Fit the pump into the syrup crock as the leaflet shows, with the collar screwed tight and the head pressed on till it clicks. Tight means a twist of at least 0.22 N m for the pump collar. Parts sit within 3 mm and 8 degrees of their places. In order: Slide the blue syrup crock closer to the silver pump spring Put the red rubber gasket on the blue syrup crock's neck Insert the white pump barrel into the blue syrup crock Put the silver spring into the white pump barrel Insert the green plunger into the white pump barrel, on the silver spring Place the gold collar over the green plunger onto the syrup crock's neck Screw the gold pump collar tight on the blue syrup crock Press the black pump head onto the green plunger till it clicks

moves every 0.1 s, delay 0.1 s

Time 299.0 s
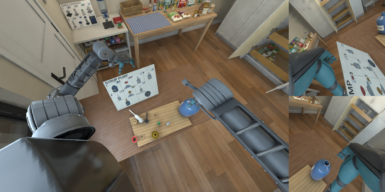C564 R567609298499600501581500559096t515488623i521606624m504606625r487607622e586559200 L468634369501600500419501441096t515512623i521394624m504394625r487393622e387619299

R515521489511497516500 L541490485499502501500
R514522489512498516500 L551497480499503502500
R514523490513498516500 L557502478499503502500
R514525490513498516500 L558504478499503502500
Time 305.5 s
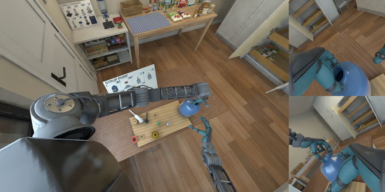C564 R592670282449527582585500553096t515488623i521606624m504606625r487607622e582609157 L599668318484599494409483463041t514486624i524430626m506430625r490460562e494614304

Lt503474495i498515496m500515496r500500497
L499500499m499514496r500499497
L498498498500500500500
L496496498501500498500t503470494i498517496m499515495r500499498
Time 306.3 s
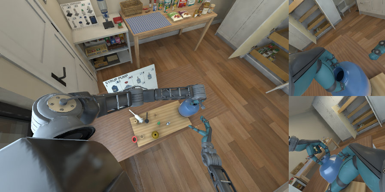C564 R592670282449527581585500553096t515488623i521606624m504606625r487607622e582609157 L595667317492600498408492463041t516486625i524430626m506431625r490458556e486620306

L489491496502500494500
L498486500
L504487501500500499500
hold
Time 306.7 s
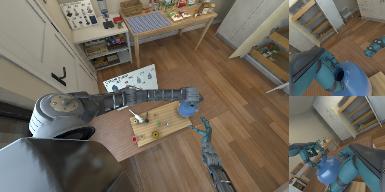C564 R592670282449527581585500553096t515488623i521606624m504606625r487607622e582609157 L591664315500600500407500462041t516487625i523430626m505431626r490457555e477625309

Lt501465491
L500496500
L496494498
L491494497
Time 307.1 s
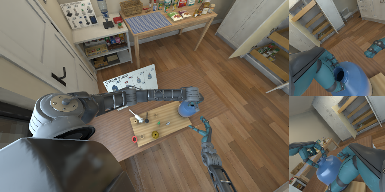C564 R592670282449528581585500553096t515488623i521606624m504606625r487607622e582609157 L591664315500600500407500462041t516486625i523430626m505431626r490457555e477625309

L486495495
L484497494
L487497495
L490499497
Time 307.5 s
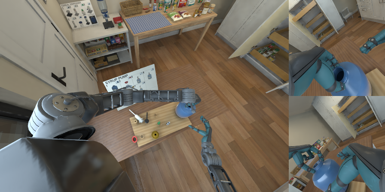C564 R592670282449527581585500553096t515488623i521606624m504606625r487607622e582609157 L584664312500600500407500462041t515487625i523430626m505431626r490457555e472627310

L495499498
L498501499
L500501500
L501499501t500465491m500517493
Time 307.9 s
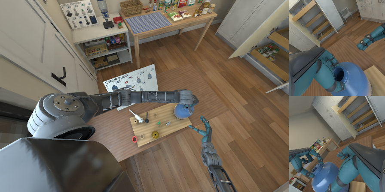C564 R592670282449528581585500553096t515488623i521606624m504606625r487607622e582609157 L582666311500600500407500462041t515486625i523430626m505431626r490457555e469629310

L501498501
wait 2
L500502501t500482497i499509498m500509497
Lt501500500i500500501m500501500
Lt500502500i500497500m500497500
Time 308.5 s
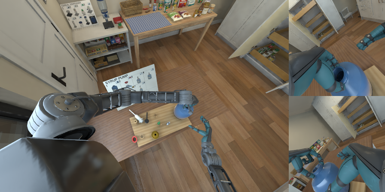C564 R592670282449527582585500553096t515488623i521606624m504606625r487607622e582609157 L582667311501600500407501462042t515488625i523430626m506431625r490457555e468629310

Lt500503500i500496500m500495500
Lt499506499i500487499m500486499r500501502
Lt500516499i500480500m500479500r500502506
Lt500510500r500502508
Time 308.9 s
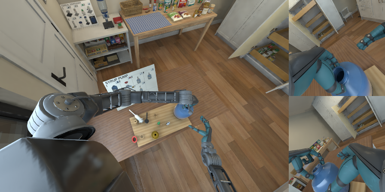C564 R592670282449527582585500553096t515488623i521606624m504606625r487607622e582609157 L582667311500600500407500462057t515493624i523421626m506421625r490458557e468629310

Lt500503500r500502506
Lt500497500i500498499r500501504
Lt500497500r500500503
L499492499500501500500m501500500
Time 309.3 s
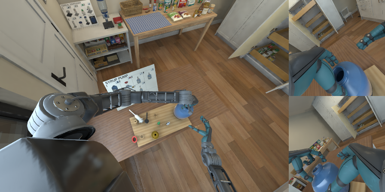C564 R592670282449527582585500553096t515488623i521606624m504606625r487607622e582609157 L582667311500600500407500462076t515499624i523408626m506408626r490460564e468629310

L497479498501503500500t500499500
L485476492503508501500
L465486481504515501500
L450499472505520501500t500499500i500501500m500501500
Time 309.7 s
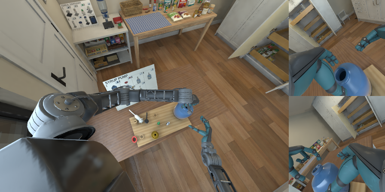C564 R592670282449527582585500553096t515488623i521606624m504606625r487607622e581609157 L578660309500600503405501470075t515498624i523408625m507408626r490459566e466628312

L445507469506521500500
L446511469506521500500t500498500i500501500e448498514
L445515470505520500500t500499500e449493513
L445516470505519499500t500498500i500502500m500502499
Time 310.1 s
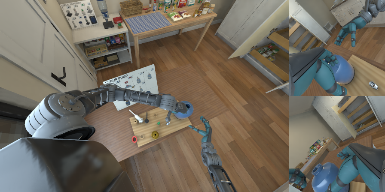C564 R592670282449528581585500553096t515488623i521606624m504606625r487607622e582609157 L555662296503599512400503501073t515497624i523409625m507409626r490459566e446629317

L445517470505519498500
L446518470504519498500t500495500i500503500m500501500
L447519471504519498500t500499500i500501500m500501500
L447520471504519498500t500499500i500501500
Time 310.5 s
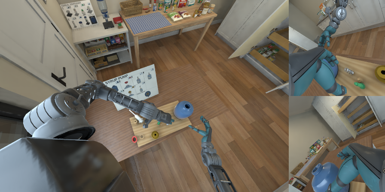C564 R592670282449528581585500553096t515488623i521606624m504606625r487607622e582609157 L532670284510598518404505528068t515494624i523412625m506410625r490459566e424624321

L446520472504518498500
L447521472504518497500t500499500i500501500m500502500
L447521472504518496500
L447522473503519496500i500501500
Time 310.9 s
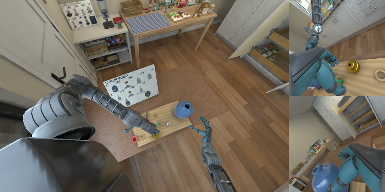C564 R592670282449528581585500553096t515488623i521606624m504606625r487607622e582609157 L510679272520596521416506554067t515494624i523412625m506412625r490459566e407615322

L448523473503519496500
L450524475503518496500
L453524476502517496500
L460523480502516496500
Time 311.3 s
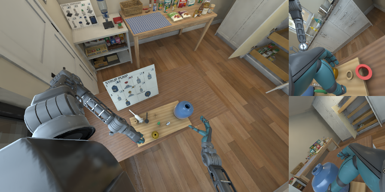C564 R592670282449528581585500553096t515488623i521606624m504606625r487607622e582609157 L488689260532593519434507575066t515494624i523413625m506413625r490459566e396606321

L470522485502514497500
L482516490501510498500
L493507496
hold
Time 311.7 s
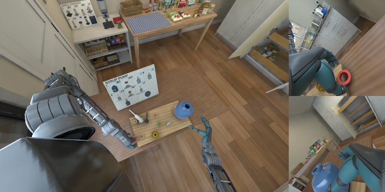C564 R592670282449527581585500553096t515488623i521606624m504606625r487607622e582609157 L478696254539591515448508585066t515494624i523413625m506413625r490459566e392604320

hold
L503507499502500496500
L506515499504500492500
L506518500504499494500
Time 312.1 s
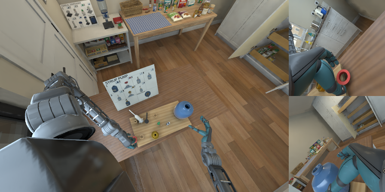C564 R592670282449527582585500553096t515488623i521606624m504606625r487607622e582609157 L478698254541590516449508586066t515494624i523413625m506413625r490459566e391605318

L507516503t500499500i500501500
L507512504500500499500t500494500i500503500m500502500r500500499
L505508502t500498500r500501500
L502505501t500495500i500503500m500503500r500500499
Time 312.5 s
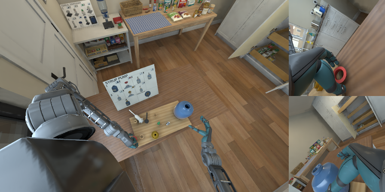C564 R592670282449527582585500553096t515488623i521606624m504606625r487607622e582609157 L481705255546587519449509585061t515491624i523415625m506414625r490460566e390611312

Lt500501500i500501500m500501500r500500501
hold
Lt500495500i500505500m500505500
Lt500495500
Lt500495500i500505500m500505500
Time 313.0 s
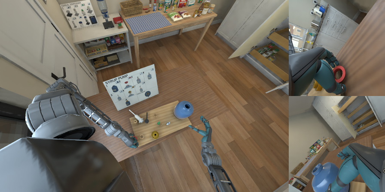C564 R592670282449527582585500553096t515488623i521606624m504606625r487607622e582609157 L481706255546587519449509586058t515489624i523417625m506416625r490460566e390612312

Lt500496500i500505500m500505500
Lt500496500m500505500
Li500504500m500505500
Lt499501500i500501500m500505500
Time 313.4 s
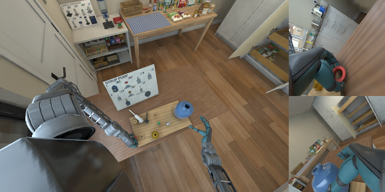C564 R592670282449527582585500553096t515488623i521606624m504606625r487607622e582609157 L481706255546587519449509586045t516484624i523424625m506423625r490460566e390611312

Lt500497500m500501500r500500499
L500499500t500494499i500501500r500500497
L499497499t500493499
L497493498t500493499i500503500m500503499r500500497
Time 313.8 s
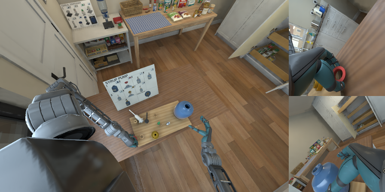C564 R592670282449527582585500553096t515488623i521606624m504606625r487607622e582609157 L481705255546587519449509586044t515483624i523424625m506424625r490460564e390611312

L494489498t500495500r500500497
L493488498m500504499
L496492498r500499497
L499497499
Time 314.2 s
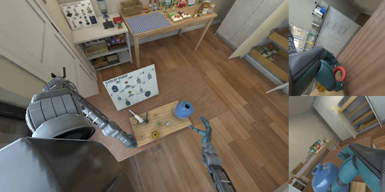C564 R592670282449527582585500553096t515488623i521606624m504606625r487607622e582609157 L479701254546587519449509586043t515483624i524425625m506425625r490460561e388609313

hold
hold
L507489503500496502500
L516478508499491503500
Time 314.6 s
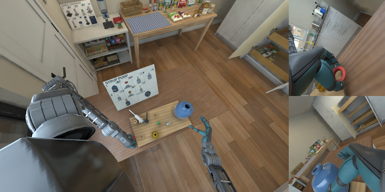C564 R592670282449527582585500553096t515488623i521606624m504606625r487607622e582609157 L479700254545587519448508585043t515483625i524425625m506425625r490459559e388608313

L528471515498487504500
L538470519497484506500e517504515
L545470523497483506500
L547472524497483506500t501494499
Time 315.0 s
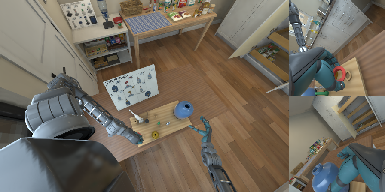C564 R592670282449527582585500553096t515488623i521606624m504606625r487607622e582609157 L492688261534591524432507573043t515483625i524425625m506425625r490459559e393608317

L547474524496483505500
L549475525495483505500
L549476526495483505500
L549477527495482504500
